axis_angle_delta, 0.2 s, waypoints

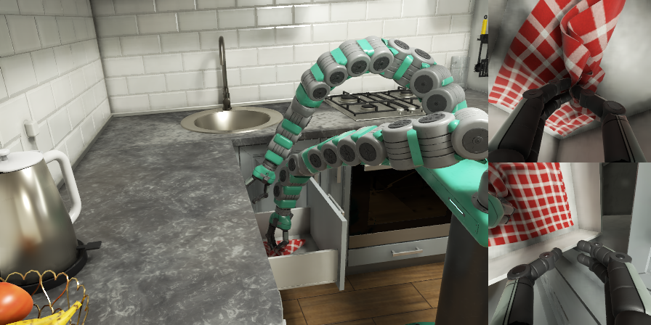R 740 -307 632, 52 11 -85, 85 7 52, 22, tips 0 -20 146, 12 19 146, -12 19 147. L 644 -224 456, 21 9 -97, -79 60 -12, 0, tips 0 12 145, 12 -4 147, -12 -3 147. Camera 598 1085 1324, 11 -93 -36, -99 -9 -6

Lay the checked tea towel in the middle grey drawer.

right position: 0.0 0.0 0.0; gripper: 2.2; thumb: 0.0 0.0 0.0; index: 0.0 0.0 0.0; middle: 0.0 0.1 0.0
left position: 0.0 0.3 -1.2; rotation: -0.05 -0.66 -0.75 0.1; thumb: 0.0 -1.0 -0.4; index: 0.0 0.9 -0.4; middle: 0.0 0.8 -0.4
